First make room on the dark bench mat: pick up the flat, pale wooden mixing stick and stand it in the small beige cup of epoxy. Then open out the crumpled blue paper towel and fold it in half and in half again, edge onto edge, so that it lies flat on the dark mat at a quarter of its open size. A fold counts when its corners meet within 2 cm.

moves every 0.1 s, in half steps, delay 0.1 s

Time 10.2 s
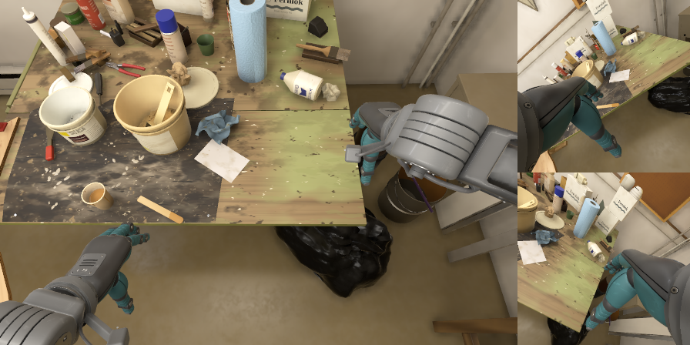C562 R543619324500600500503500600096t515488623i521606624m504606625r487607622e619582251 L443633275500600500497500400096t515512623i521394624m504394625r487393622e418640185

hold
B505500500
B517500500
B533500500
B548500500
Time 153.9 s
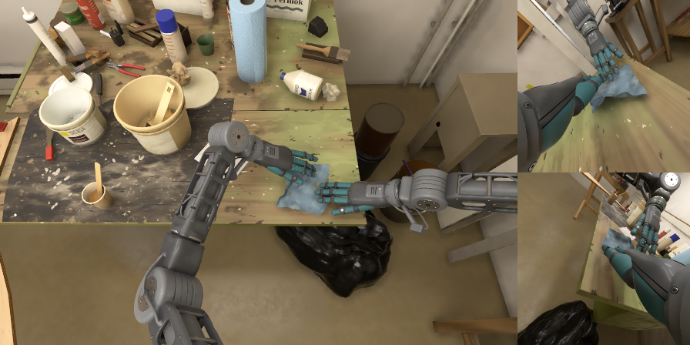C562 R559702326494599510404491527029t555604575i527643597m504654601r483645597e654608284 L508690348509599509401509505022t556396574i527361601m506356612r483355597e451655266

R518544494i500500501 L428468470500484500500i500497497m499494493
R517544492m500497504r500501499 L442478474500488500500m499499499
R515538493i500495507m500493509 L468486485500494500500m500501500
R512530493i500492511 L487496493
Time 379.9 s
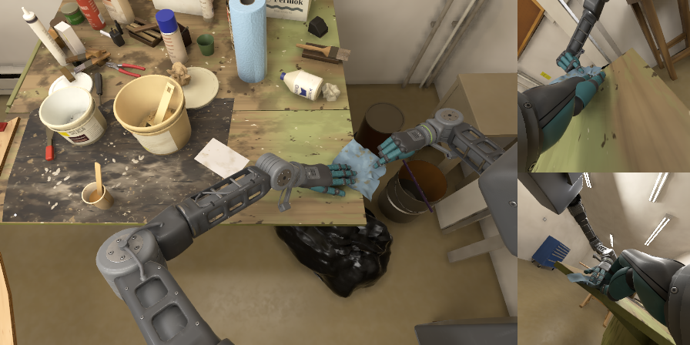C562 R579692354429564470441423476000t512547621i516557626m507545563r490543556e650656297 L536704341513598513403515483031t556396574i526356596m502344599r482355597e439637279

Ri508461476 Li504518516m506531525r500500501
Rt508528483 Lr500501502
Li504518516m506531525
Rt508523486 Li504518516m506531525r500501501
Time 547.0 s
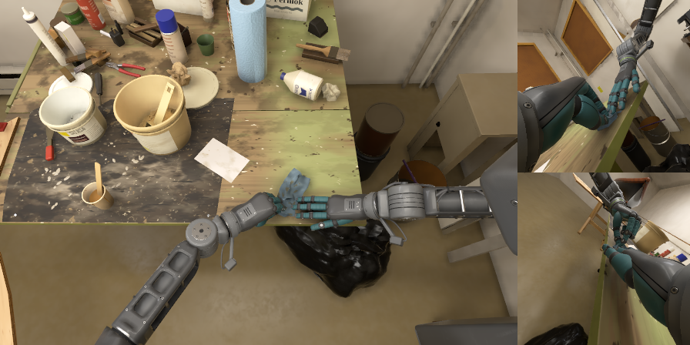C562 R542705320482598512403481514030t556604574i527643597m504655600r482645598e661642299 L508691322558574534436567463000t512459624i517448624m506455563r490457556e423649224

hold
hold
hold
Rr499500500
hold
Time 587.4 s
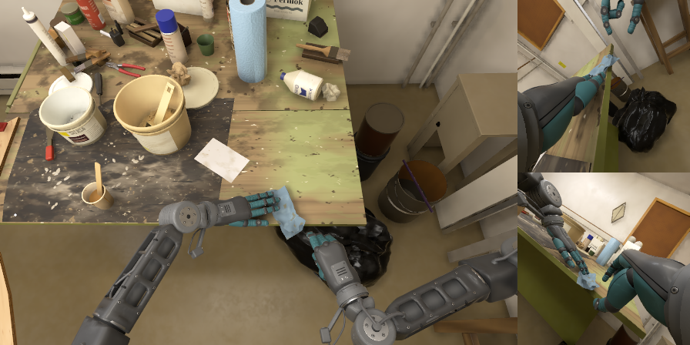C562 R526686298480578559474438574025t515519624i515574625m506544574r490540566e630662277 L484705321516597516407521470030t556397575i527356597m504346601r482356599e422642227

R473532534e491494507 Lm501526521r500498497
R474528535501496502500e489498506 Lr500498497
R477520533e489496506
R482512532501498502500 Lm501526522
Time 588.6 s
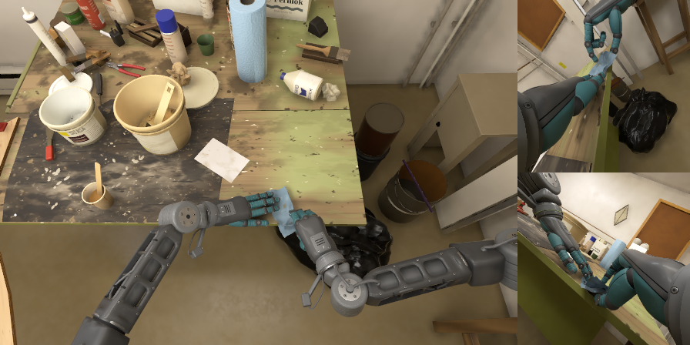C562 R517690314476577560472436571014t516527624i516568625m506543573r490540565e625659280 L484705321517597516407521470029t556397575i526358598m504347602r483357601e422641227

R498498497t500504500i500495500
R499504493t500505500i500494500
Rt500505500i500494500e501496504
R501506492t499504500i500494500 Li501513512
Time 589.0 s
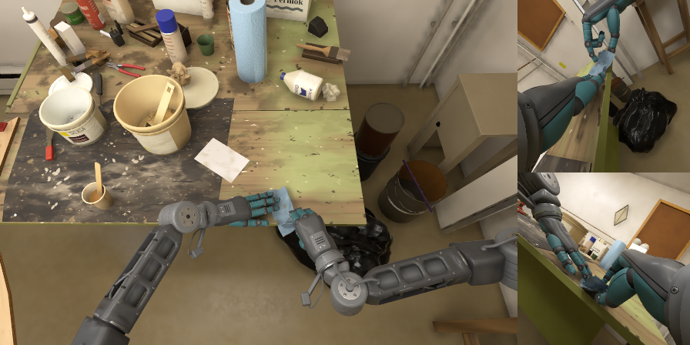C562 R517689314476576560472436571008t515530624i515563626m506543574r490540566e625659280 L484704321517597516407521470029t556397575i526358598m504347602r483357601e422641227

Rt499504500
R501506492t500504500i501495500
R501506492i500498500 Li501513512m501526520
R501506492t501507498i501491497m500500499r500500499
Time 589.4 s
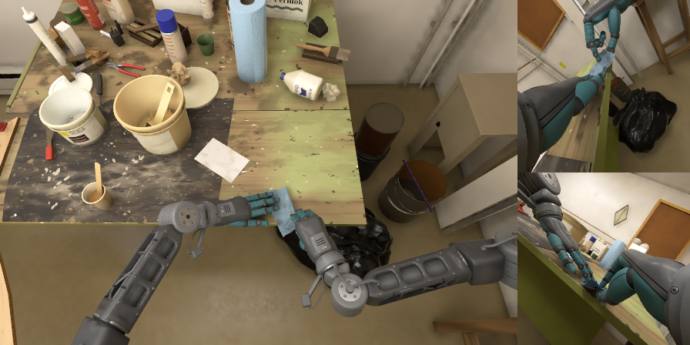C562 R517690314476576560472435571001t515535625i516557626m506543574r490540566e625658281 L483705321517597516407521470029t556397575i527357597m504347602r483357601e422642227

R501504492t502515495i503484494m500500497r500500497 Li501513512
R499504493t502519493i504480492
Rm500500497r500500497 Lm501526521
R499502493m500500497r500500497 Li501512512
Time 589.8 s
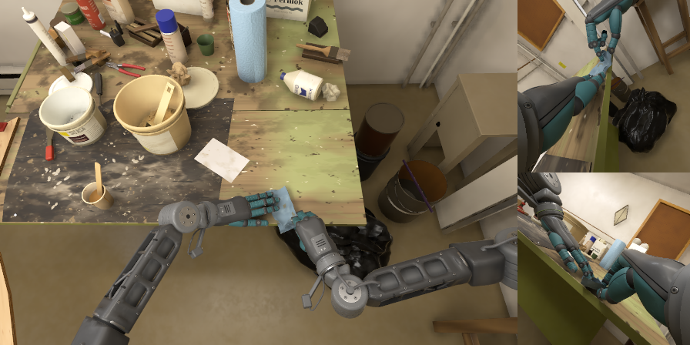C562 R517691313477576560472435571000t516539624i517552625m506543571r490540563e625659280 L483705321517597516407521470029t556397575i527357597m504347602r483357601e422642227

Rt501518493m500500497
Rt502518493i504483492m500500497r500500497 Lm501526521
Rm500500497r500501497
Rm500500497 Li501512512
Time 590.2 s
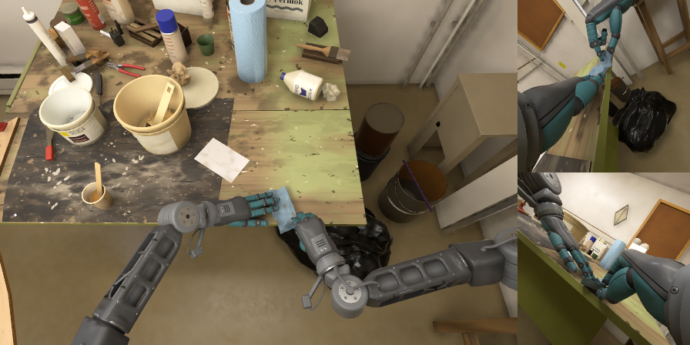C562 R517691313476576560472435571000t516539624i516552625m506544568r490540560e625659280 L483705321517597516407521470030t556397575i527356597m504346601r483357601e422642227

Rm500500497r500501498 Li501512511
Rm500500497r500501498 Li501512512
Rm500501498
Rm500501498r500501499 Li501512511m501527522
Rr500501499 Li501513512
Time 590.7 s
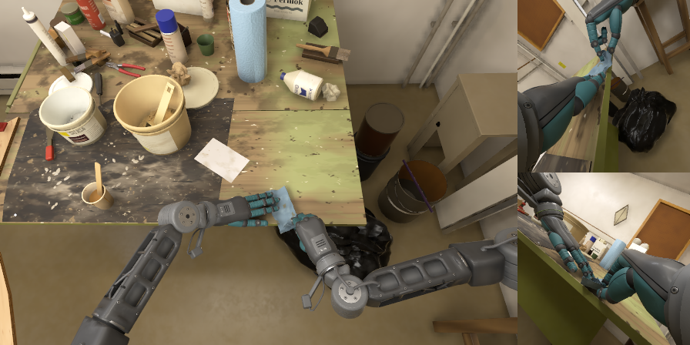C562 R517691313476576560472435571000t516539624i516552625m506545563r490542556e625659280 L483705321517597516407521470030t556397575i527356597m504346601r483357601e422642227

Li501512511
R499500496499500498500
R499498498492500496500
R497492502485500494500
R495486509477500490500
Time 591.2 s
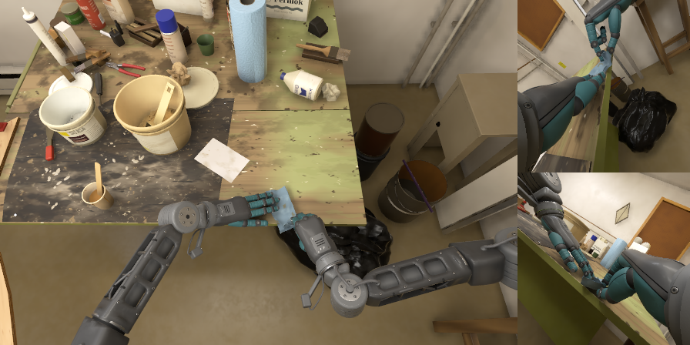C562 R517690313478579558471438573000t516539624i517552625m506545563r490543556e625658281 L483705321517597516407521470030t556397575i527357597m504346602r483357601e422642227

R493482513470500488500
R491480517467500487500e488474520 Lm501528522
R492482519467500487500e484470522
R490482520466500486500
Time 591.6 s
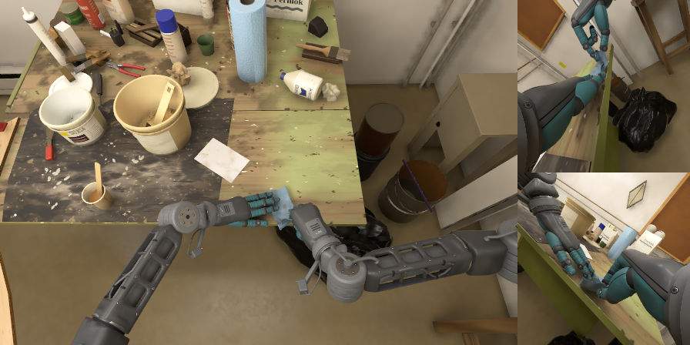C562 R516687316484590541467456584000t516539624i517552625m506545563r490543556e624655283 L483705320517597516407521470030t556397575i527357597m504346602r483357601e422642227

R492486519466500486500
R490488520466500486500
R492492522465500487500
R490494523465500487500
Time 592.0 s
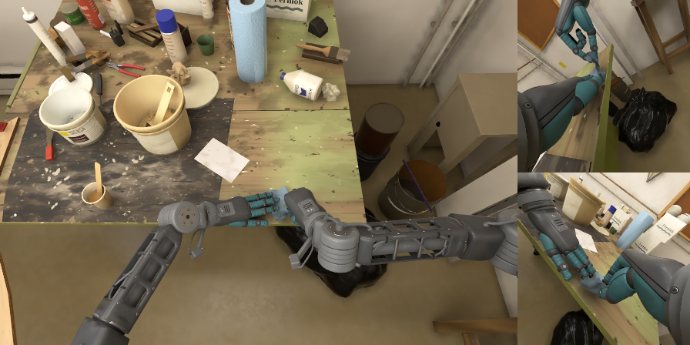C562 R515685320493598519464480591000t516539624i517552625m506545563r490543556e619650287 L483705320517597516407521470030t556397575i527357597m504346602r483357601e422642227

R490496523466500486500
R490498523466500486500
R490500523467500487500e460472511
R490504526467500487500
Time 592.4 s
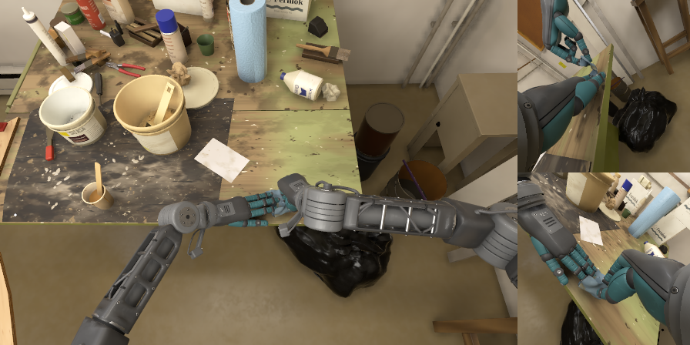C562 R513684325502600495464506593000t516539624i517552625m506545563r490543556e612646289 L483705321517597516407521470030t556397575i527357597m504346602r483357601e422642227

R490508526467498487500
R490512526467500487500
R490514523469500486500
R489518521473500488500e444468500 Lm501527521
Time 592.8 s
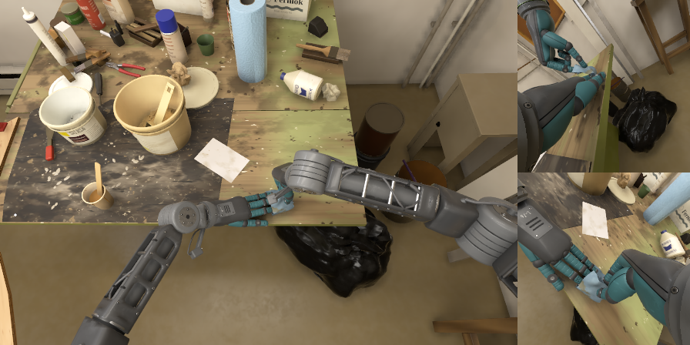C562 R512685329511595472466530589000t516539624i517552625m506545563r490543556e603641290 L483705321517597516407521470030t556397575i527357597m504346602r483357600e422641227

R489520519477500490500e452464500
R495518516482500494500e460468501
R496514508486500495500e470476498 Li501511510
R498508504 Lm501527521
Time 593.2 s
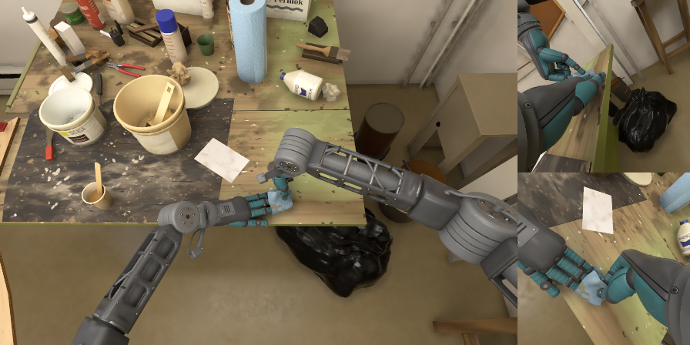C562 R511688333516589458468546583000t516539624i517552625m506545563r490543556e592635290 L483705321517597516407521470030t556397575i527357597m504346602r483357600e422641227

hold
hold
hold
hold
R499506498
